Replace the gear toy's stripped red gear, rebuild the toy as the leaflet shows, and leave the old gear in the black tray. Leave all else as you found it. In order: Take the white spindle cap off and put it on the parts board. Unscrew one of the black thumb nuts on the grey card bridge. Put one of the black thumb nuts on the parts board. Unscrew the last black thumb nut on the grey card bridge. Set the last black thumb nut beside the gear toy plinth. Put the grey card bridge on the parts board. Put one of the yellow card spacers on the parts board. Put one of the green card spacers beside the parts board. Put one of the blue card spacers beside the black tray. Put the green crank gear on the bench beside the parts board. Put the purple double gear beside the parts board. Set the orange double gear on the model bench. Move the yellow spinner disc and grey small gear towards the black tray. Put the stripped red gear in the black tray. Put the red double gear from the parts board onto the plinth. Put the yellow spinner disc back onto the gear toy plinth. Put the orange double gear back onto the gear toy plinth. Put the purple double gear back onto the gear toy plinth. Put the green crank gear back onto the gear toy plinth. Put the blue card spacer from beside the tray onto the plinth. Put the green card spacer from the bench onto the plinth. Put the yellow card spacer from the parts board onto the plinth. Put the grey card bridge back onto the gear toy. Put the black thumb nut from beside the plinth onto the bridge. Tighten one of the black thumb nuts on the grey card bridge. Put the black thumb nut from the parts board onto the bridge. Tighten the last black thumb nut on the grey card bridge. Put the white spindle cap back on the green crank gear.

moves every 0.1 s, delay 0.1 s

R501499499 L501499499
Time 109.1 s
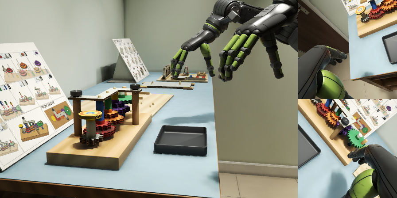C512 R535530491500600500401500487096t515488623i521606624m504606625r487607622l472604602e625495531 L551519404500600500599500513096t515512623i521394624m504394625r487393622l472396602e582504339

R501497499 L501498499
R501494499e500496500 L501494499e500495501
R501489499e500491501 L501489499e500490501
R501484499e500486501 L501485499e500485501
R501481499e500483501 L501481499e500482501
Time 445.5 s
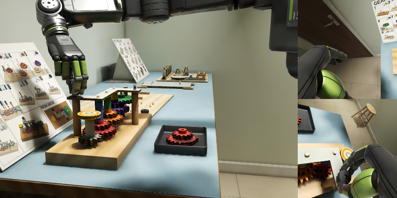C512 R453534444500600500558500419022t517530624i524566625m506566625r490543556l478542551e504479484 L508458396500600499594500535096t515512623i521394624m504394625r487393622l472396602e551443339

R501500500500517501500e505501527
R502500500500534501500t499515495
R504500500500541500500
R503500500500546500500e520497549
R503500500499549500500
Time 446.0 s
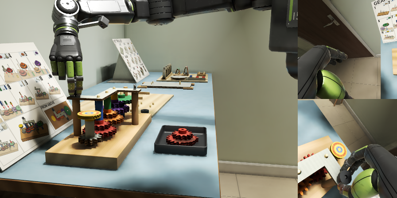C512 R453534444500600501513501401021t515529624i524565625m506565625r490543556l478542551e509480501 L508458396500600499594500535096t515512623i521394624m504394625r487393622l472396602e551443339

R503500499499545501500
R503500499500540500500
R502500499500538500500
R503500500500536500500t503516496m501493497
R503499500500535500500
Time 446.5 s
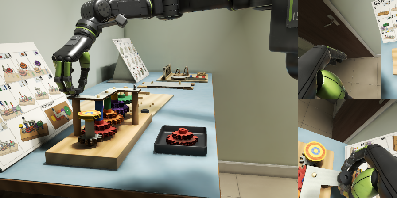C512 R453534444500600501434501425021t513529624i524565625m506566625r490543556l478542551e518475518 L508458396500600499594500535096t515512623i521394624m504394625r487393622l472396602e551443339

R503500499500536500500
R503500499500539501500
R503499499500541501500t504515495
R502500498500545500500
R502500498500550500500e481503468
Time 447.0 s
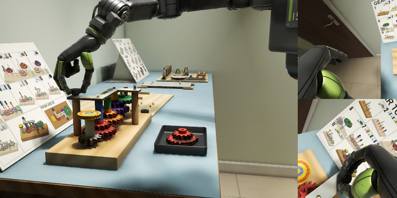C512 R453534444500600500400500490022t514529624i524566625m507566625r490543556l478542551e515475514 L508458396500600499594500535096t515512623i521394624m504394625r487393622l472396602e551443339

R502499498501554500500
R501499498501555500500
R501499498501554500500e482506451
R501499498501554500500t504515496
R501499498500555500500e488502449
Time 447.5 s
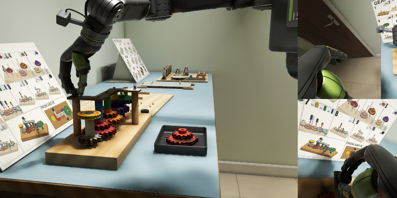C512 R453534444500600500440500580022t514529624i524565625m507566625r490543556l478542551e506478491 L508458396500600499594500535096t515512623i521394624m504394625r487393622l472396602e551443339

R501500498500555499500e491491449
R501500499501553499500e494483449
R500500499501552500500e499488451
R501499499500540500500
R501499499500520500500t505516496m499492498
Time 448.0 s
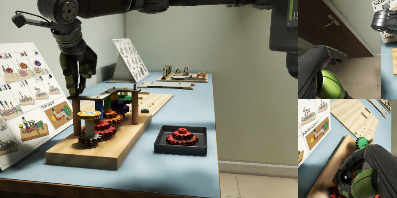C512 R453534444500600500528500596022t515529624i524566625m507566625r490543556l478542551e503474467 L508459396500600499594500535096t515512623i521394624m504394625r487393622l472396602e551443339

hold
hold
hold
R502500500500498500500t502508498i499495499m500496499
R502499500500496500500t499500500i500499500m500501500
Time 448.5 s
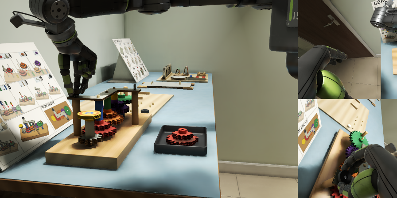C512 R453534444500600501533499595022t516529624i524566625m506566625r490543556l478542551e503474466 L508458396500600499594500535096t515512623i521394624m504394625r487393622l472396602e551443339

R502499500499496500500t499498500i500502500m500503500
R502500500499493500500t499496500i500504500m500504500
R501500500500475500500t500497500e500493518
R501498500500457500500i500501500
R503497500500449500500t500498500r500500503l500498504
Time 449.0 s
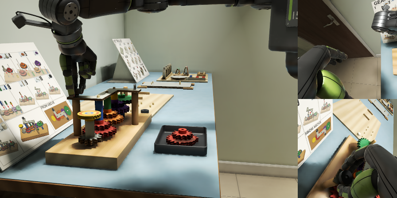C512 R452535444500600500503500600030t515525624i524570625m506570625r490543556l478542551e503473471 L507458396500600500594500535096t515512623i521394624m504394625r487393622l472396602e551443339

R503498500500447500500i500501500r500498506l500499503e505487540
R502498500500447500500i500501500r500499503l501498504
R503499499500448500500t500499500r500497504l501498503
R503499499499448500500r500499505l501498503e514493544
R502499499499447500500l500500502
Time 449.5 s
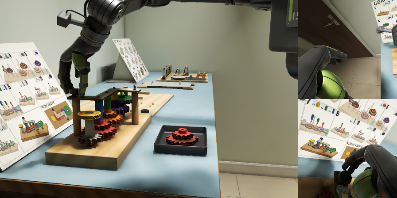C512 R453534444500600501417500556032t515523624i524571625m506570625r490540562l479538557e506467495 L508458396500600499594500535096t515512623i521394624m504394625r487393622l472396602e551443339

R502498499500447500500r500500502
R502498500500449500500r500500501l500501501e518499534
R501498500499455501500l500500501
R500499500499461500500l500500501e510498516
R500499499499464499500
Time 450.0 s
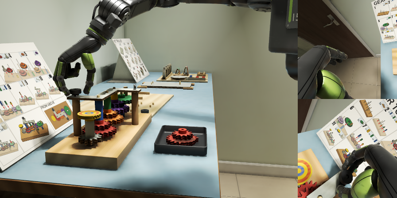C512 R453535444500600501406500467032t515523624i524571625m506570625r490540566l478539559e516465514 L508458396500600499594500535096t515512623i521394624m504394625r487393622l472396602e551444339

R499498499499466500500
R500499500500468500500
R500498500500469500500
R501498500500467500500e497519496 Le500500501
R501498500499465501500e494527491
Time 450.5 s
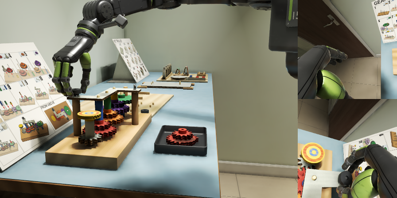C512 R453534444500600501443501418032t515523624i524571625m506570625r490540566l478539559e517467517 L508459396500600499594500535096t515512623i521394624m504394625r487393622l472396602e551443339

R501499500499463500500e490529483
R501499500500458500500
R501499500500453500500
R501499499500452500500
R501499499500455501500
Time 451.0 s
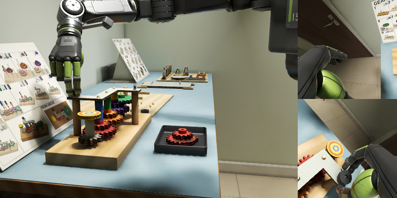C512 R453534444500600499518499402033t515523624i524571625m506570625r490540566l478539559e511478505 L507458396500600499594500535096t515512623i521394624m504394625r487393622l472396602e552443339

R502499499501462501500
R502498500501479500500
hold
R502498502502499501500
hold
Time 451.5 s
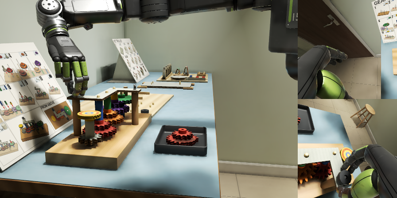C512 R453534444500600499558499419033t515523624i524571625m506570625r490540566l478539559e505479486 L508458396500600499594500535096t515512623i521394624m504394625r487393622l472396602e551443340

hold
R502499499500502500500t500504500i500496500m500495500
R502499499500504500500
R502499500500504500500t500504500i500496500m500495500
R502498500500507500500t500504500i500496500
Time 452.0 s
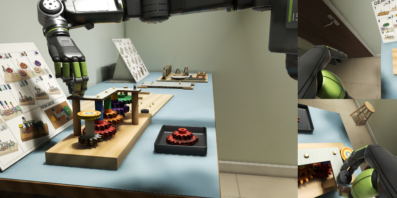C512 R453535444500600500556500417026t515526624i524568625m506567626r490540566l478539559e505479487 L507459396500600499594500535096t515512623i521394624m504394625r487393622l472396602e552443339

R502499500500522500500t500502500i500499500m500498499e507500528
R502499500500538501500t501509498i499497499m500495498r500500498l501501499
R503498500500546501500t502515496i499494498m500493497r500500497l501501497
R503498500500549500500t503515495i499493498m500492497r500500497e522492546
R503497499499547500500t503516496i499491498m500491497r500500497l501500498
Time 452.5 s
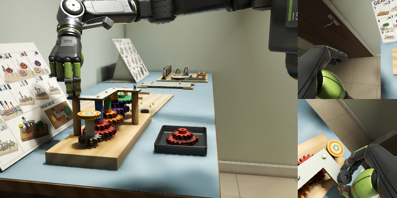C512 R453535444500600501491501400022t514529624i524566625m506565625r490540563l479540557e513478510 L507458396500600499594500535096t515512623i521394624m504394625r487393622l472396602e551443339

R503497499499541500500t503515496r500500497l500500498e513485524
R503497499500537500500r500500497l500500498
R503497499500535501500m500491497r500500497l500500498
R503498498500534501500
R503498498500533500500t504515496r500501497l500501498e499491500
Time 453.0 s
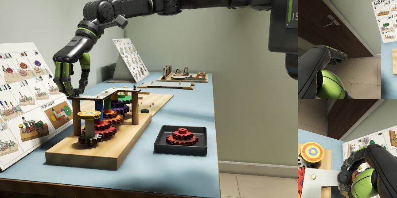C512 R452535444500600500428500431021t514529624i524566625m506565625r490540559l479540554e518471519 L507458396500600499594500535096t515512623i521394624m504394625r487393622l472396602e551443339

R503498498500534500500
R502498498500538500500
R502498498500541501500r499501499l500501499
R502498498501545501500e483500474
R501498497501550500500
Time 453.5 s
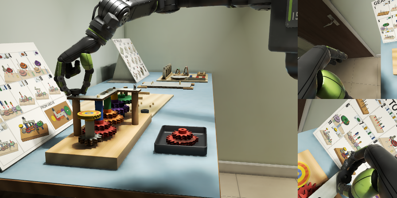C512 R453535445500600500400500497021t514529624i524566625m506565625r490542557l478541552e514470512 L508458396500600499594500535096t515512623i521394624m504394625r487393622l472396602e551443339

R500498497501553500500r500501499e479501458
R500498498501554500500
R500498498501554500500e483504451
R500499498501554500500
R500498498501554501500
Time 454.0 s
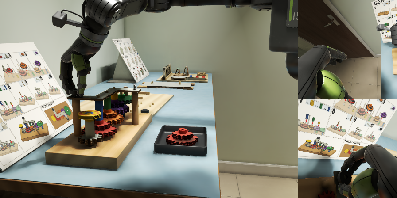C512 R453535445501600500436501577021t514528624i524565625m506564625r490542556l478542551e506471494 L508458396500600499594500535096t515512623i521394624m504394625r487393622l472396602e551443339

R500498499501554500500t505515496i498493498m500493497r500501500e494504452
R500499499501553500500t505514496e496498450
R500499499501552500500t505514496e500501452
R500498500500535501500t505516495
R500498500500514501500
